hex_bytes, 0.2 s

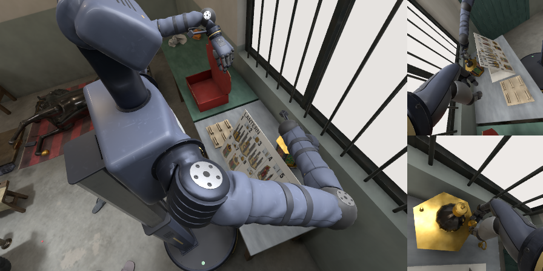R 334 780 460, 0 100 0, 100 0 8, 13, tips 14 33 124, 24 61 125, 6 61 125, -10 40 59, -21 40 54. L 15 545 789, 4 100 -6, -52 7 85, 7, tips 16 -31 125, 16 -62 126, 7 -44 74, -10 -40 66, -21 -39 60. Base. Camera 1733, -11 79 60, 99 14 0

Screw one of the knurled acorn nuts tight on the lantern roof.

8018038017FF7FFCAAFFF8008008008008008008008008008018067EF7FD80A7F4800800800800800800EEF800800800800800800800800800800800800800800800800800800
